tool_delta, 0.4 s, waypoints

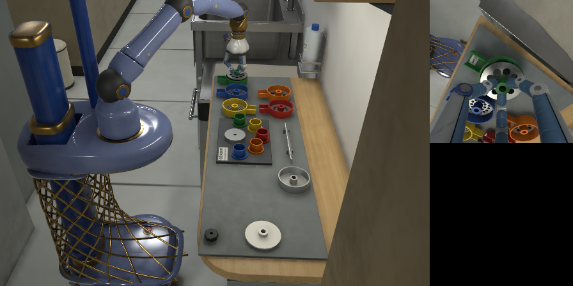R 96 812 1593, 0 100 0, 100 0 5, 19, tips 0 -16 146, 16 10 146, -15 9 146. Base. Camera 1742, 0 60 80, 100 0 0

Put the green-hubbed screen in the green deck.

R499498502500500500485t501508497i485493493m513496494 B500500500
